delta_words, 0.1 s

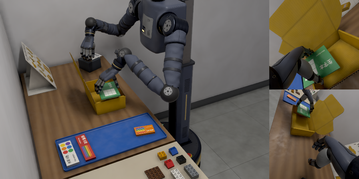R -313 779 1697, 0 100 1, -20 1 -98, 40, tips 15 19 124, 21 74 126, 4 74 126, -12 75 121, -27 77 109. L -190 817 1370, -2 100 0, 96 2 28, 96, tips 15 11 123, 21 -105 125, 4 -105 126, -12 -103 122, -28 -100 105. Base. Camera 1733, -3 52 85, 100 5 0

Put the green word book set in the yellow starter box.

R right 0 tipaway 0 open 1t500500500m500501500r500500500l500500500 L left 22 down 12 away 48 ccw 4 close 10t500490502i500505502m500503501r500501500l500500500 B500500500
